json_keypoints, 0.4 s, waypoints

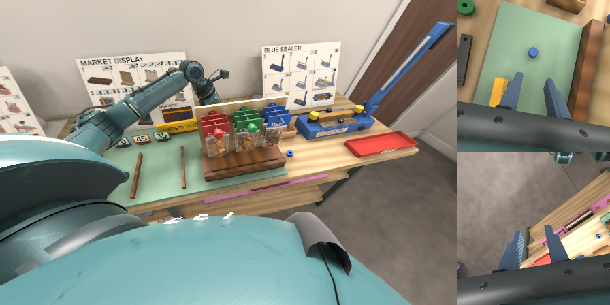R 357 -346 332, 0 0 -100, -18 98 0, 34. L 565 263 104, 31 -39 -87, -77 -64 1, 34. Base. Head 25 49. Camera 100 33 477, 59 27 -76, 42 -91 0
{"right": {"points": [356.3, -345.8, 451.9, 361.8, -372.0, 331.8, 351.9, -319.1, 331.9]}, "left": {"points": [527.2, 310.2, 208.3, 544.0, 246.3, 104.7, 585.5, 280.7, 104.1]}, "base": [0.0, 0.0, 0.000], "head": [0.434, 0.857]}

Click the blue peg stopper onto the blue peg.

{"right": {"points": [356.6, -346.0, 451.6, 362.0, -372.6, 331.6, 352.0, -318.7, 331.7]}, "left": {"points": [561.8, 279.2, 171.6, 576.9, 215.0, 67.8, 619.6, 247.9, 67.7]}, "base": [-0.1, -0.2, 0.000], "head": [0.436, 0.856]}
